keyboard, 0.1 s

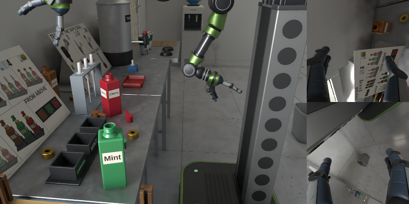R 374 509 1223, 66 75 7, -63 50 60, 126, tips 0 -75 146, 12 74 147, -12 74 147. L -396 113 912, -68 72 9, 71 69 -16, 126, tips 0 75 145, 12 -74 147, -12 -74 147. Base. Camera 1217, -1 41 91, 100 2 0

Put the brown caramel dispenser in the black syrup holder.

R> a1 L> a1 f1 w1
